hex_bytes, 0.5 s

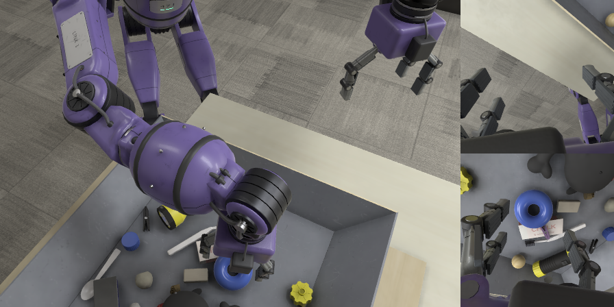R 11 655 265, -11 99 10, -99 -13 11, 91. L 289 478 530, 0 100 0, -96 0 -30, 128. Camera 756, 0 79 61, 100 -1 0

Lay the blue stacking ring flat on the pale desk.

8087DC8508008008004A28007FF800800800800000
